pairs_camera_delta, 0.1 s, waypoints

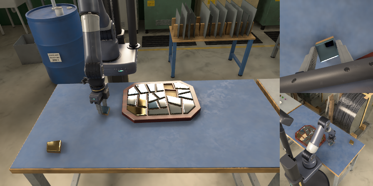R -186 75 1015, 5 78 63, 27 -61 74, 45. Base. Camera 722, -5 -78 -63

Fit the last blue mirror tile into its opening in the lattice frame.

position x=+44 y=-60 z=-15 rotation rx=+0.3 ry=+0.6 rz=+0.4 grip=-9 | base forward=+0 left=-1 turn_left=+0.0
